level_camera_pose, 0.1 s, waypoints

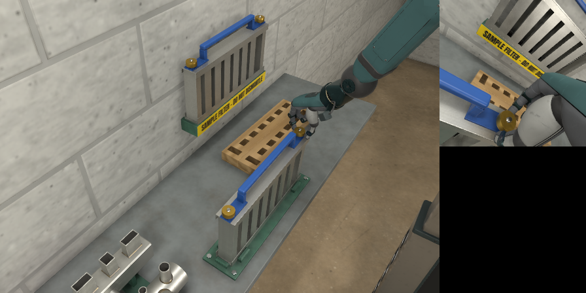R 222 646 779, 0 100 0, -62 0 79, 17, tips 15 24 125, 15 70 126, 7 44 74. Base. Camera 844, 0 67 74, 100 0 0
R556661445500600500438500579017t500500500i500500500m500500500 B500500500

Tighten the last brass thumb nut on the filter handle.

R555661445500600500438500579000t499507500i500491500 B499500500
